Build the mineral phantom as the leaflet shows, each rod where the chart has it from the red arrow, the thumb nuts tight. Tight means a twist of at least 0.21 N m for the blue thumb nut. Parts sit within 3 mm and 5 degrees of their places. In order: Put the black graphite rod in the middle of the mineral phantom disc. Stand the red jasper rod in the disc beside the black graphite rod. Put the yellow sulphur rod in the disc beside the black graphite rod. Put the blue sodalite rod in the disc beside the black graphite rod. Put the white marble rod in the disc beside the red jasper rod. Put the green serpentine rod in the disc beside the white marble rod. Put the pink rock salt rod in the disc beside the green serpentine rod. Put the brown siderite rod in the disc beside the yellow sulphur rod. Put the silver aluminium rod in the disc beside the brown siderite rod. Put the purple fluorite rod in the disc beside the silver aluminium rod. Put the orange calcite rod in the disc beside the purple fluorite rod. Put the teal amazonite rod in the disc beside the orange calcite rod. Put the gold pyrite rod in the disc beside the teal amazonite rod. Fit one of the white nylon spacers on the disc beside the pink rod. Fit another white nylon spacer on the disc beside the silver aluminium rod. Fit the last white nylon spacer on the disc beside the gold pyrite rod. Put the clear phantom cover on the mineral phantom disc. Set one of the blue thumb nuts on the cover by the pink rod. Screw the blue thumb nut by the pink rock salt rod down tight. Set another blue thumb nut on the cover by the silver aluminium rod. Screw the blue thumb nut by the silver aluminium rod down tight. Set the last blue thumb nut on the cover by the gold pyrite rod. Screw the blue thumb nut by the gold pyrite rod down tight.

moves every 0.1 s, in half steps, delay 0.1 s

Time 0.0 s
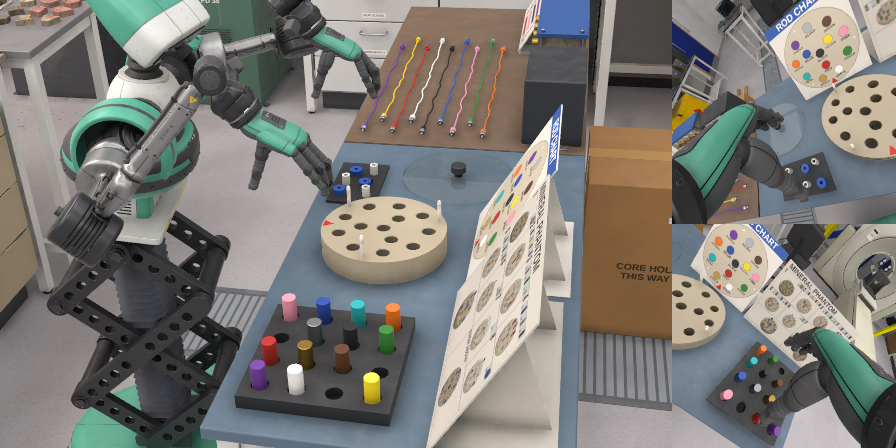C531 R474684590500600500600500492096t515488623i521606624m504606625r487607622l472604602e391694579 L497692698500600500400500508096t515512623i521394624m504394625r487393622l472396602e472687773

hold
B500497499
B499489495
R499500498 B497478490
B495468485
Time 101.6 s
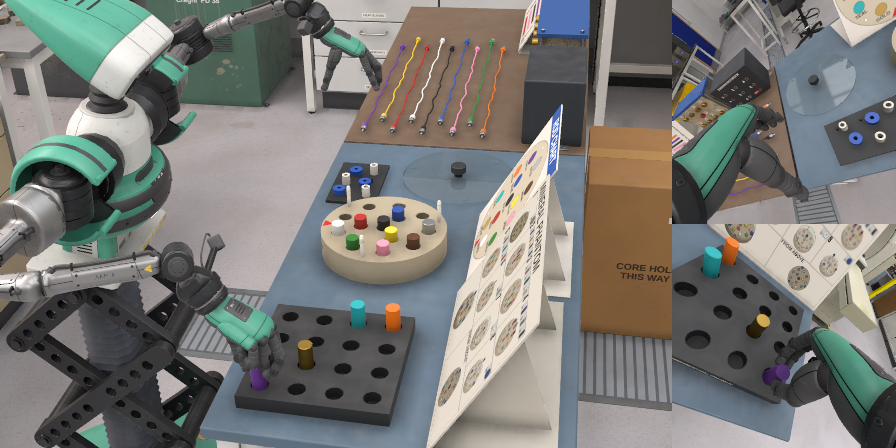C531 R457744549499600500596501471021t515529624i524564626m506566625r490540566l479539560e349696544 L501713756500600500400500508096t515512623i521394624m504394625r487393622l472396602e406695795

Rt501512496i499491497m500493497r500500497l500500498
Rt502517495i498491497
R500492500t502516495i499493498r500500497l500500497
R499476502t502516495i499492498m500494498r500500497
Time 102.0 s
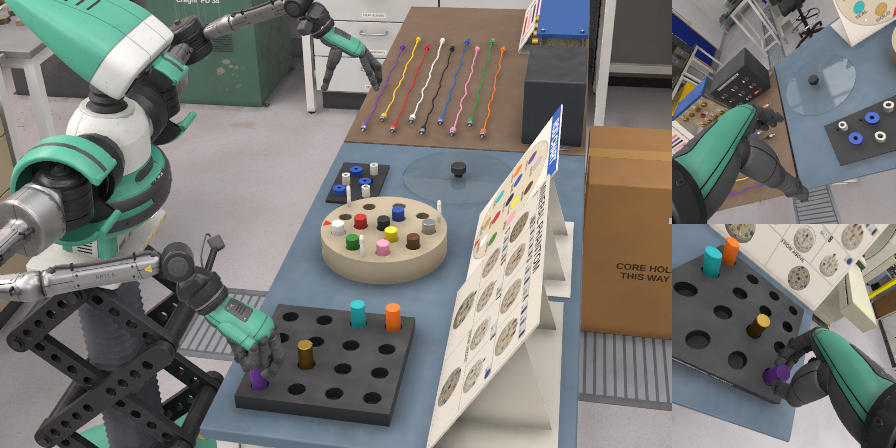C531 R457744549499600500596501471018t515530624i524562625m506563625r490541564l479540558e350696544 L501713756500600500400500508096t515512623i521394624m504394625r487393622l472396602e406695795

R500448500r500500497l501500498
R500414500t502514496r500500497l501501498
R505392505m499493497r500500497l501501498
R512388518t502516495i498490497m499492497l500500498
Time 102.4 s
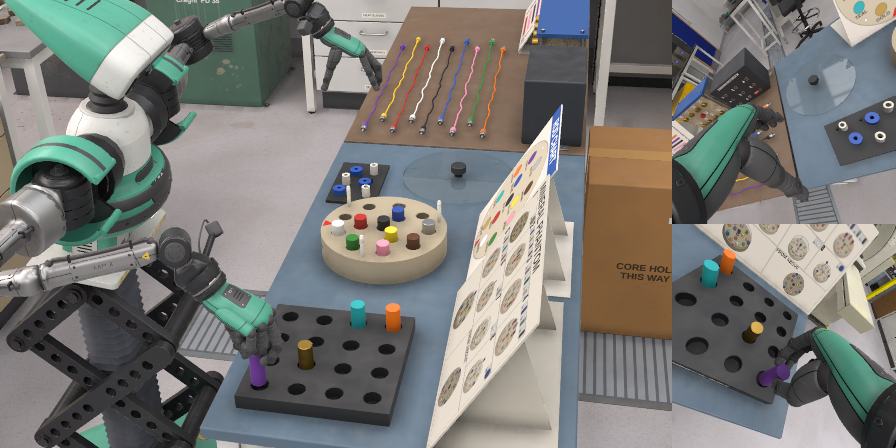C531 R457735549499600500596501471017t515531623i524563625m507564625r490540561l479540555e350696544 L501713756500600500400500508096t515512623i521394624m504394625r487393622l472396602e406695795

R523410538500494500500t502517495r500501497l500500498
R536444557500486500500t502519494i498489497m500491497l500500498
R549476577500480500500t502518494
R560494589500478500500t502517495i498490497m500492497r499501499l500501499
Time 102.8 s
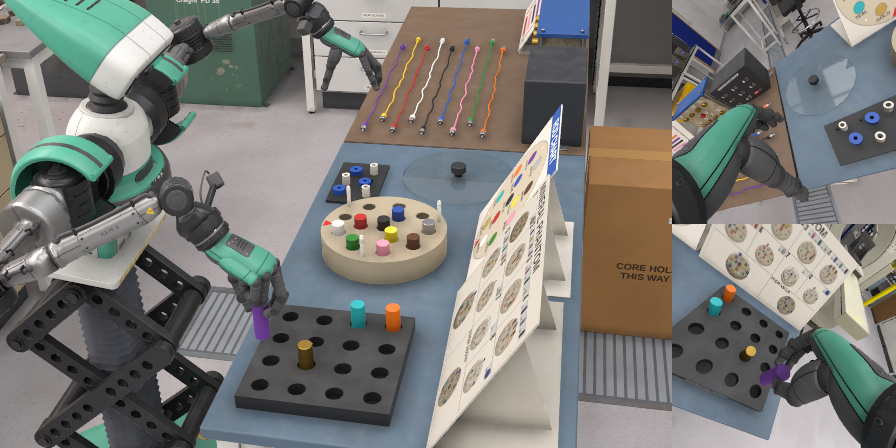C531 R461717556500600500597500475017t515531624i524562625m506563625r491541558l479540553e359695542 L501713756500600500400500508096t515512623i521394624m504394625r487393622l472396602e406695795

R565502594500478500500
R566504598500478500500t502515496i498491497m500493497r499501499l500501499e592494499
R566502598502478500500t502514496r500501499l500501499
R566496598500478498500t502513496i498492497
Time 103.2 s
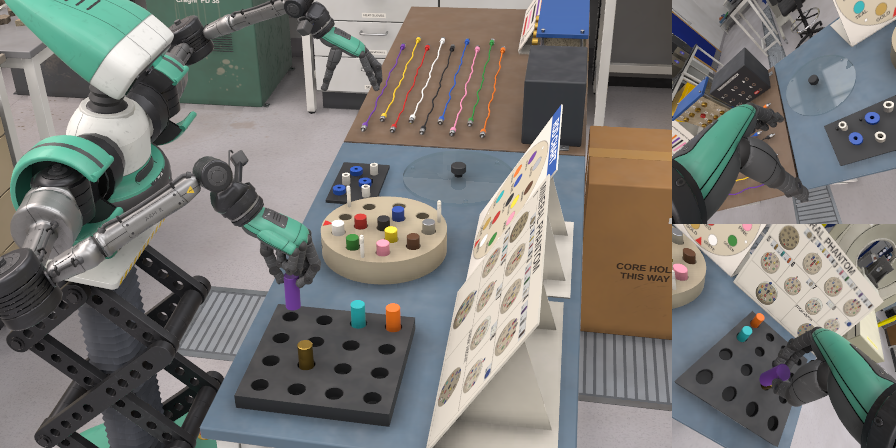C531 R474717574499600500599501490017t515531624i524562626m506563625r490542557l478541552e377695541 L501713756500600500400500508096t515512623i521394624m504394625r487393622l472396602e406695795

R566498596500478500500m500494498
R564496598500478500500t502513496i499493498r500501500
R565496600502478500500e595488535
R565496602501478498500
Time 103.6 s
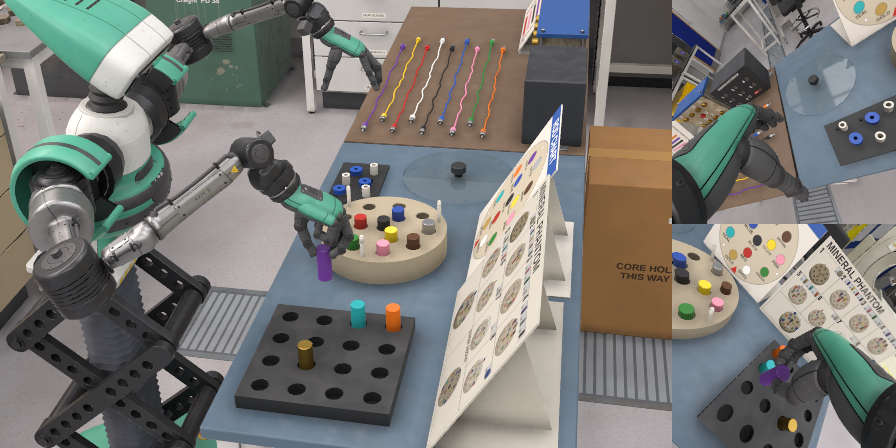C531 R487717593498600500600502505017t515530624i524562625m507563625r490543556l478542551e397694545 L501713756500600500400500508096t515512623i521394624m504394625r487393622l472396602e406695795

R565496602500478498500t501513496
R563498602500478498500
R563498600500478498500
R565498600501478498500e575492565
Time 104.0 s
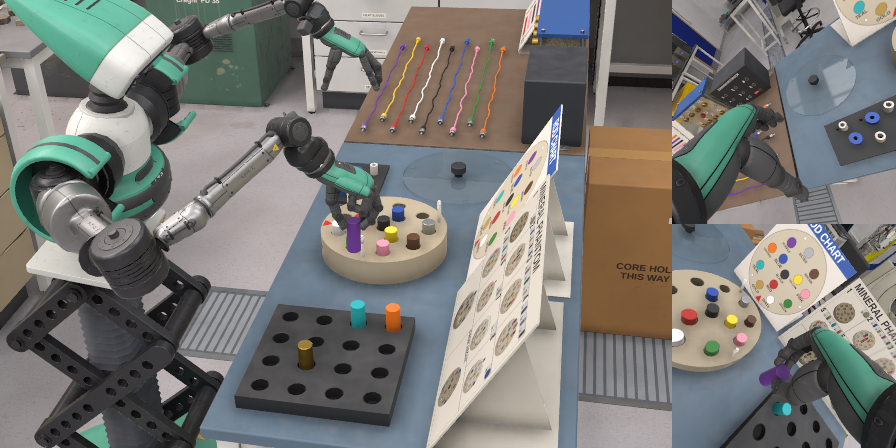C531 R500716614498600500598502521017t515531624i524562626m507564625r490543556l478542551e416692555 L501713756500600500400500508096t515512623i521394624m504394625r487393622l472396602e406695795

R565498600501478498500e573488573
R564500598501478498500
R564502596500478498500
R564502596500478498500
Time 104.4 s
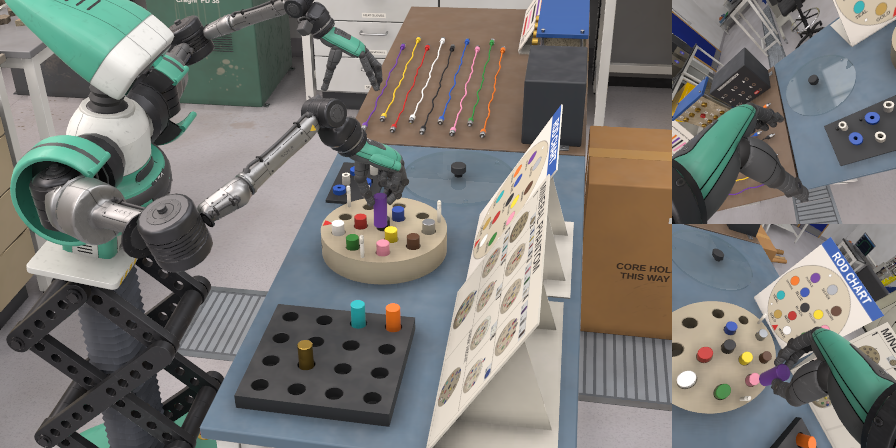C531 R513716634499600500593501535017t515531624i524562625m507564625r490543556l478542551e431691569 L501713756500600500400500508096t515512623i521394624m504394625r487393622l472396602e406695795

R564500596501478498500
R561498595501476498500
R557504585501478498500t501512497
R550514574501482498500
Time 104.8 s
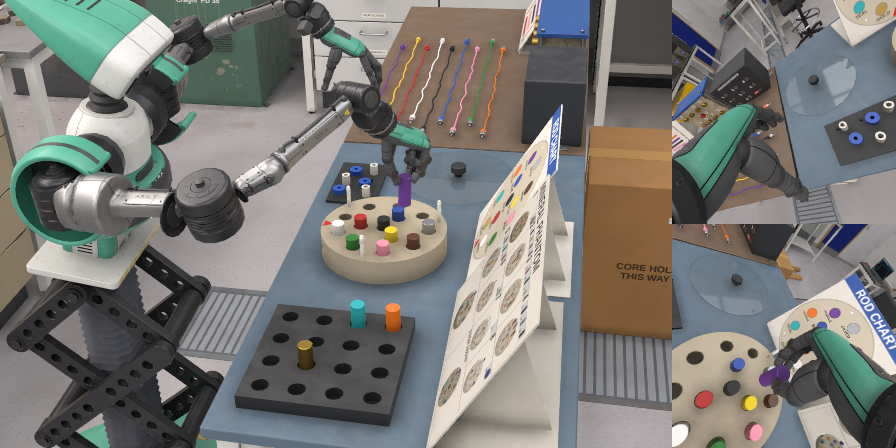C531 R525716653499600500587501550017t515531624i524561625m507564625r490543556l478542551e442690590 L501713756500600500400500508096t515512623i521394624m504394625r487393622l472396602e406695795

R539536554501488498500
R526558533e507518539
R515562511
R504548501t501511497i498495498m499494498
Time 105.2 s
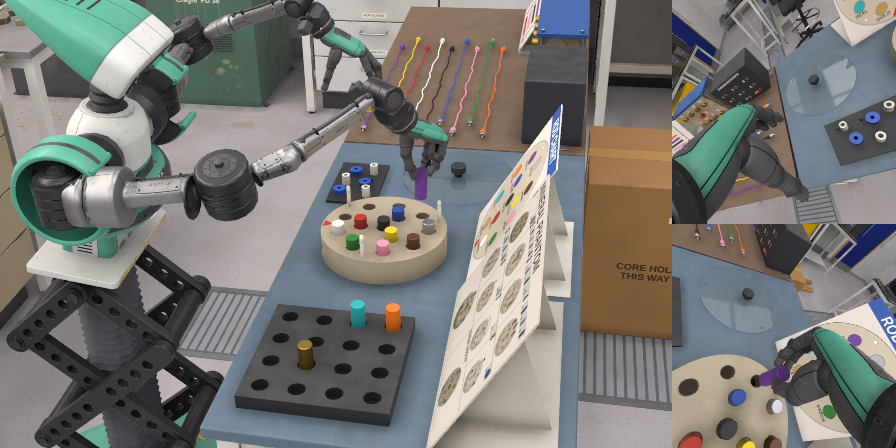C531 R533723666499600500581501558017t515530624i524561625m507564625r490543556l478542551e446692606 L501713757500600500400500508096t515512623i521394624m504394625r487393622l472396602e406695795

R500528498m499495498
Rt501510497
Rt501511497
Rt501512496i499494498m500494497
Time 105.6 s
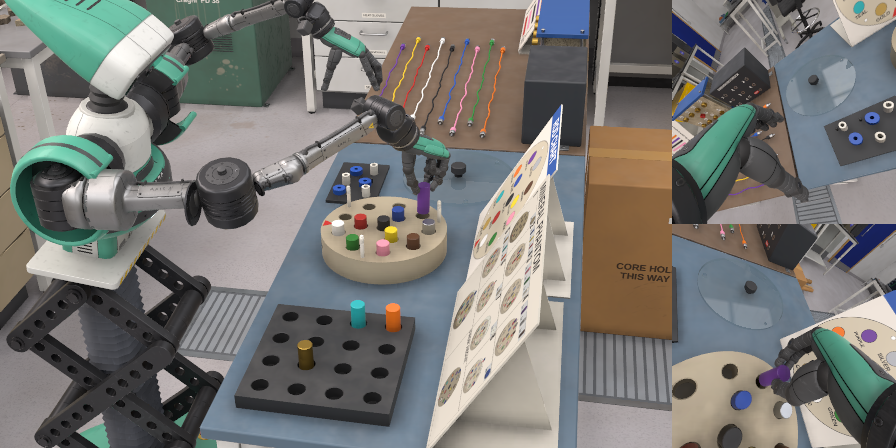C531 R534730666500600500582500558017t515530624i523562625m506564625r490543556l478542551e446695605 L501713756500600500400500508096t515512623i521394624m504394625r487393622l472396602e406695795

Rt501513496i499493498
R500500498
R500504498t501514496m500493498
R500508498t501515496i499492498
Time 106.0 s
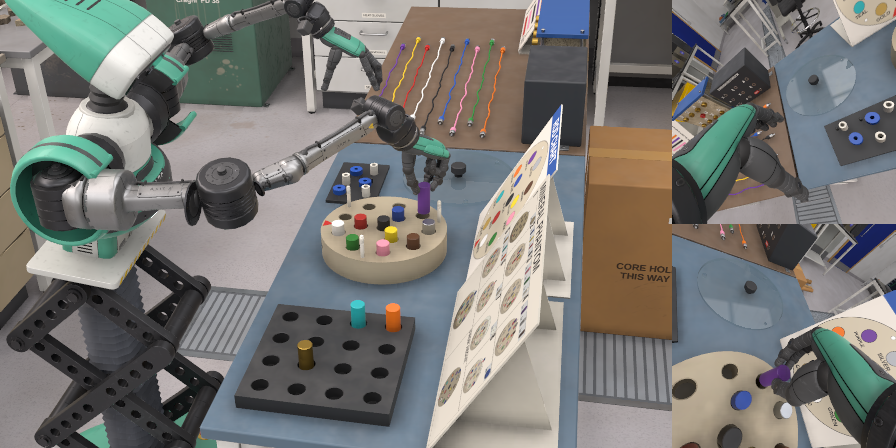C531 R534730666500600500582500558017t515531624i524562625m506564625r490543556l478542551e446695605 L501713756500600500400500508096t515512623i521394624m504394625r487393622l472396602e406695795

R498510500m500492497
R498512500
R500516500t501513496i498493498m500493497
R500520498t501512497
